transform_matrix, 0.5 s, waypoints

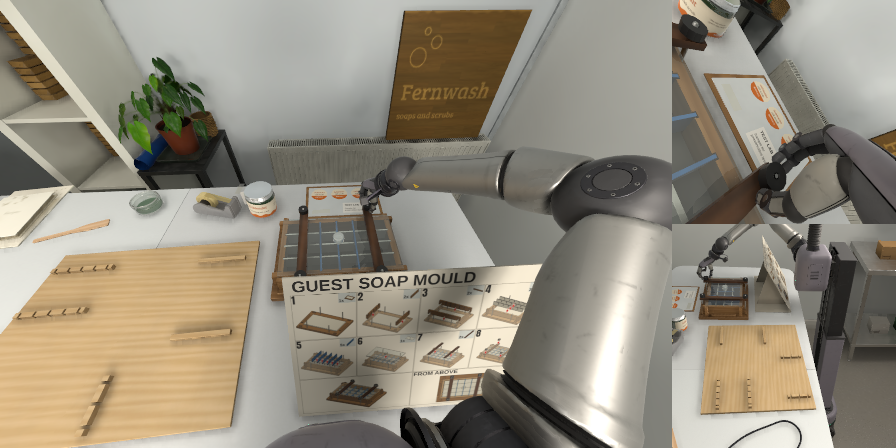R 594 -150 103, 0 0 -100, 97 26 0, 27, tips 13 19 104, 20 59 105, 5 59 105, -8 34 55. Base. Head -6 49. Camera 129 -9 562, 66 -6 -75, -10 -100 0
matrix: -0.256 0.967 0.003 0.594 0.967 0.256 -0.002 -0.150 -0.003 0.003 -1.000 0.103; gripper: 0.027; thumb: 0.013 0.019 0.104; index: 0.020 0.059 0.105; middle: 0.005 0.059 0.105; ring: -0.008 0.034 0.055
base: 0.000 0.000 0.000
head: -0.098 0.850

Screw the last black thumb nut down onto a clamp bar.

gripper: 0.004; thumb: 0.015 0.049 0.094; index: 0.018 0.044 0.101; middle: 0.004 0.044 0.100; ring: -0.008 0.034 0.053
